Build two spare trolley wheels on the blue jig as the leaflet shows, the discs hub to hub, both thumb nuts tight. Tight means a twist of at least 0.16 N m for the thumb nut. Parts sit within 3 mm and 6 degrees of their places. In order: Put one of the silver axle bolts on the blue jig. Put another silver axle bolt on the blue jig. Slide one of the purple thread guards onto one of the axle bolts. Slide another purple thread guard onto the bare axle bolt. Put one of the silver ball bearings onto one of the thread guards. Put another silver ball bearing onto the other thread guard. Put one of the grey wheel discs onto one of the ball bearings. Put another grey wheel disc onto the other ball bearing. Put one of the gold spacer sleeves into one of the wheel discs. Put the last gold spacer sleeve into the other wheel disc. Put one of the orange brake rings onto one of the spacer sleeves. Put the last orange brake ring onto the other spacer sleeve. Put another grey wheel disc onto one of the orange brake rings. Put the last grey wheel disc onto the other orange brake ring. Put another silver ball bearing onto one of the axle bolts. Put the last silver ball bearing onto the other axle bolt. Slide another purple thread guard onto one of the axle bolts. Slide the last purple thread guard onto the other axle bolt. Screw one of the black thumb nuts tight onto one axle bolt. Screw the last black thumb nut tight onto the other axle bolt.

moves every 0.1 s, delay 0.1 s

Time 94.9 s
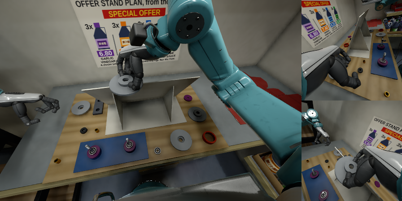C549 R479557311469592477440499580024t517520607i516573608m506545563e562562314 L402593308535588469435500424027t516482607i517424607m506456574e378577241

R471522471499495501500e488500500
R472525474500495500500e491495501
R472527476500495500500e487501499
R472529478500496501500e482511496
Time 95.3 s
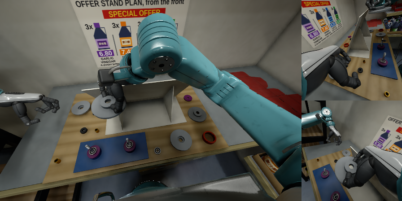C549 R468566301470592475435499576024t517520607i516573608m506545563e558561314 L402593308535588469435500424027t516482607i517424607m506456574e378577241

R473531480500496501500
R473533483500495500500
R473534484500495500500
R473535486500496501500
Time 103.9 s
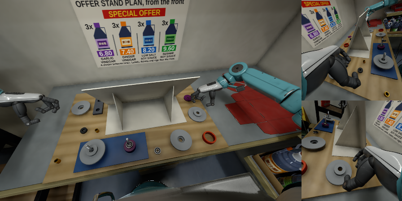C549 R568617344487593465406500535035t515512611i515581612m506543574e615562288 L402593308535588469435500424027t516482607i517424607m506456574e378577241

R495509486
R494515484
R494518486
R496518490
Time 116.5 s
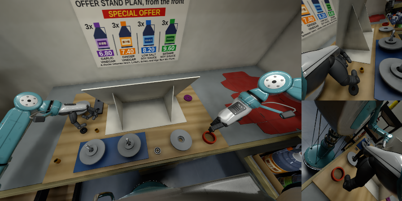C549 R570605303500600500406500467035t515513611i515582612m506543574e633541259 L429618316535588469435500424017t517475606i517431607m506456575e390591245

R500500500
L501500499
L506504495
L511508491
L513514489500500499500
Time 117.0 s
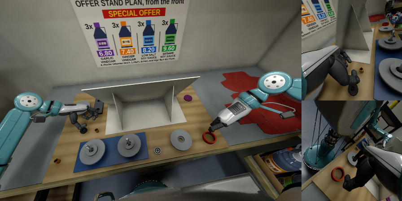C549 R570605303500600500406500467035t515513611i515582612m506543574e633541259 L430618316535588469435499424017t517475606i517431607m506456575e390592244

L511518490
L508518493
L505516497
L502513499
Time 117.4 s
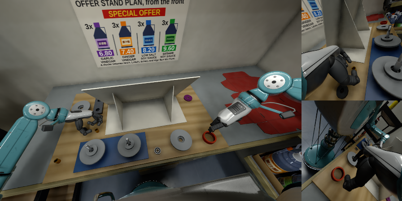C549 R570605303500600500406500467035t515513611i515582612m506543574e633541259 L435625312536588469435500424017t517475606i517431607m506456575e392595240

L500509499
L500505500
hold
L500500500
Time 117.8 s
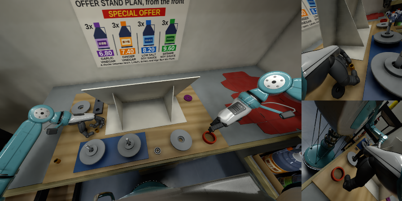C549 R570605303500600500406500467035t515513611i515582612m506543574e633541259 L435629311536588469435500424017t517475606i517431607m506456575e393596239

Lt501497500i500503500
Lt501495500i501505500
hold
Li500505500
Li500505500
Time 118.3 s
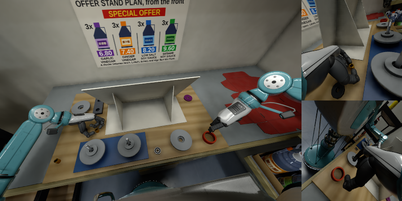C549 R570605303500600500406500467035t515513611i515582612m506543574e633541259 L435629311536588469435500424011t518471606i518435608m506456575e393596239

Lt500499500i500505500
Lt500498500i501505500
Lt500497500i501505500
Lt500496500i500503500
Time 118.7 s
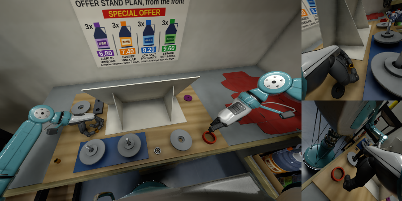C549 R570605303500600500406500467035t515513611i515582612m506543574e633541259 L435629311536588469435500424006t518469606i518440608m506456575e393596239

Lt500500499i500501499m500500499
Lt500499498i500502498m500500497
hold
Lt501497499i501503499m500500497
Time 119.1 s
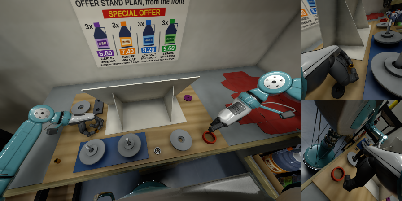C549 R570605303500600500406500467035t515513611i515582612m506543574e633541259 L435629311536588469435500424005t517469606i518441608m506456573e393596239

Lm500500497
Lm500500497
L500499500t500498499i500504498m500500497
L500496500m500500497
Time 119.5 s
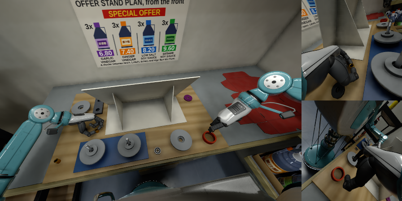C549 R570605303500600500406500467035t515513611i515582612m506543574e633541259 L435629311536588469435500424004t518467606i519441608m506456570e393596239

L500492500
L500490500
L500488500
L500487500
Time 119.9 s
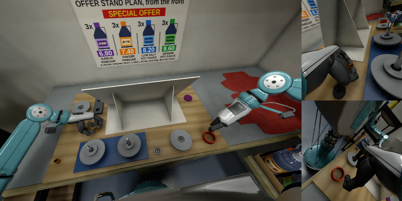C549 R570605303500600500406500467035t515513611i515582612m506543574e633541259 L435626311536588469435500424004t518467606i518441608m506456567e392595239

L500487500
L500492500
hold
hold
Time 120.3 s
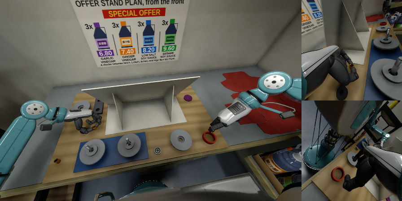C549 R570605303500600500406500467035t515513611i515582612m506543574e633542259 L435622311536588469435500424004t518467606i518441608m506456567e391594240

hold
L506494498500501500500
L513487495
L521481491500503500500
L528478487500504500500
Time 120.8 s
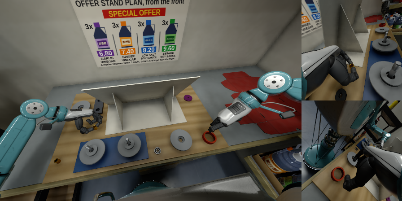C549 R570605303500600500406500467035t515513611i515582612m506543574e633542259 L439618310536588469434500425004t518467606i518441608m506456567e391594241

L532477486500504500500
L534479485500504500500
L535482485500504499500
L536483485500504499500
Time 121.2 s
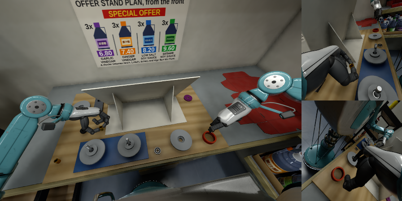C549 R570605303500600500406500467035t515513611i515582612m506543574e633542259 L450610304533588467430500428004t518467606i518441608m506456567e392594243

L536485484500504500500
L537487484500504500500
L538489484500504499500
L536492485500504499500e520508512
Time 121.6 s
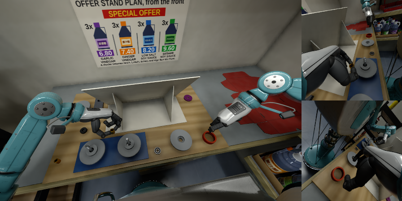C549 R570605303500600500406500467035t515513611i515582612m506543574e633542259 L466603298531589466426500432004t518467606i518441608m506456567e397596247

L528496488500503500500
L519500492500502500500t499499500
L509502496
hold
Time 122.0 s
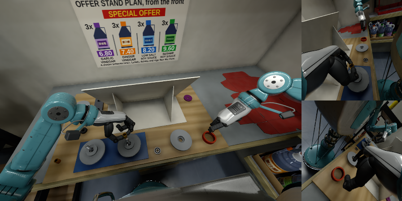C549 R570605303500600500406500467035t515513611i515582612m506543574e633542259 L478602292530589464423500436004t518467607i518441608m506456567e404599251

hold
hold
hold
hold
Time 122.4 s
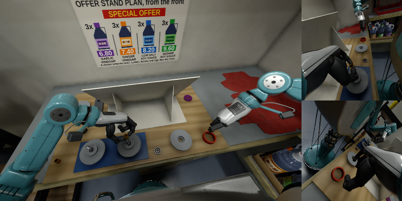C549 R570605303500600500406500467035t515513611i515582612m506543574e633542259 L479602292530588464423500436004t518468607i518441608m506456567e404599251

hold
L499501500
L499504500499500500500
L499506500
L500507500
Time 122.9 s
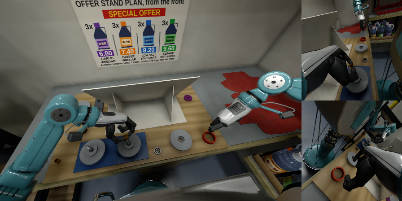C549 R570605303500600500406500467035t515513611i515582612m506543574e633542259 L478603292530588464423500436004t518468607i518441608m506456567e403599251

L500507500
L500507500
L500505500
hold
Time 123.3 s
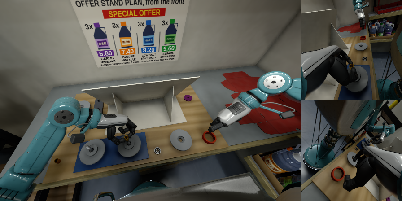C549 R570605303500600500406500467035t515513611i515582612m506543574e633542259 L478606292530588463423500436004t518468607i518441608m506456567e403600249

hold
L500500500
L500502500
L500510500
L500519500
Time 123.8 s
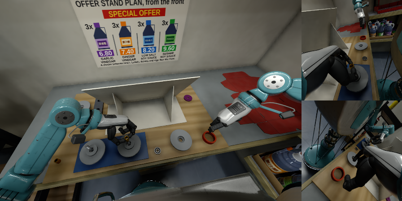C549 R570605303500600500406500467035t515513611i515582612m506543574e633542259 L478607292530588464423500436004t518468607i518441608m506456567e403600249

L500522500
L500521500
L500516500
L500511500i501503499
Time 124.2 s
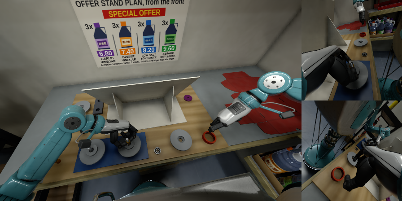C549 R570605303500600500406500467035t515513611i515582612m506543574e633542259 L478616292530588463423500436004t518468607i518441608m506456567e403602244

L500508500t500499500i500501500
L500507499t500501500i500499500
L500505500t500502500i500499500
L500502500t500503500i500498499
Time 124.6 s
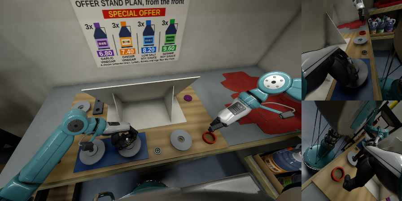C549 R570605303500600500406500467035t515513611i515582612m506543574e633542259 L478619292530588464423500436005t518468607i518440608m506456567e404603242

L500500500t500503501i500497500
L500498500t499506501i499492500m500500501
L499492500t499508500i499490500m500500504
L499484500i499494499m500500506
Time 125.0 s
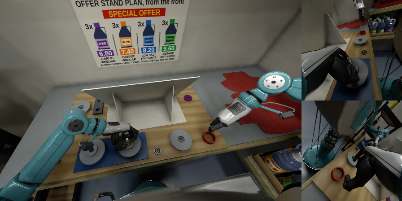C549 R570605303500600500406500467035t515513611i515582612m506543574e633542259 L478618292530588463423500436013t517473608i518435608m506456567e404603242

L499474502t500501499
L497468505m500500504
L493471509
L490480512
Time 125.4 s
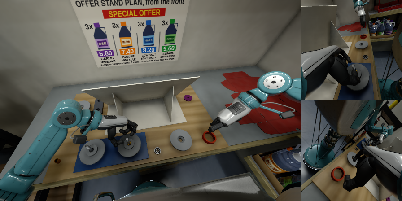C549 R570605303500600500406500467035t515513611i515582612m506543574e633542259 L477607293530588464423500436017t517476607i517431607m506457573e403600248

L492490509
hold
hold
hold
L500500500
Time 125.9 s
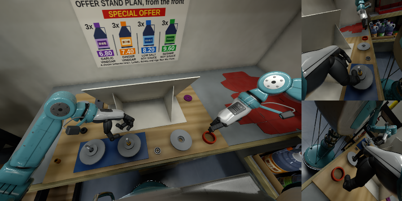C549 R570605303500600500406500467035t515513611i515582612m506543574e633542259 L475603296530588464423500436017t517476606i517431607m506457574e402598252

L498500500e502502498
L487499498500501500500
L475498496500502500500
L461498493500503500500
L453498492500503500500
